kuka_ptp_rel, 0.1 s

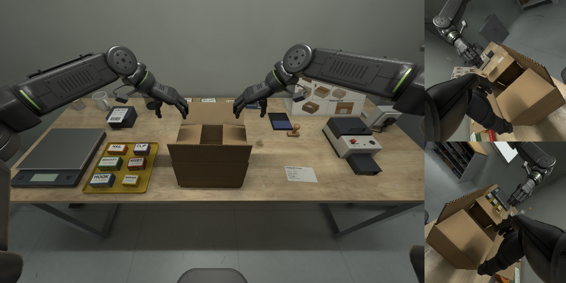R joints 105 41 -108 84 130 -56 -62, 560 -125 1183, 12 0 -99, 0 100 0, 70, tips 13 -2 105, 18 80 105, 3 81 105, -10 81 102, -23 82 89. L joints 92 44 -88 85 116 -65 -56, 557 134 1182, 12 0 -99, 0 100 0, 70, tips 13 2 105, 18 -81 105, 3 -81 105, -10 -81 102, -23 -79 90. Torso joints 872. Base. Head 0 49. Camera 125 0 1540, 66 0 -75, 0 -100 0

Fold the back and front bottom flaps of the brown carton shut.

R: PTP_REL {A1 0.27, A2 0.34, A3 -0.08, A4 0.74, A5 -0.18, A6 0.23, A7 0.36}
R: GRIP(70.4)
L: PTP_REL {A1 0.12, A2 0.36, A3 0.00, A4 0.73, A5 -0.13, A6 0.15, A7 0.37}
L: GRIP(70.0)
SET_base({forward 15.4, left 0.0, turn_left 0.00})
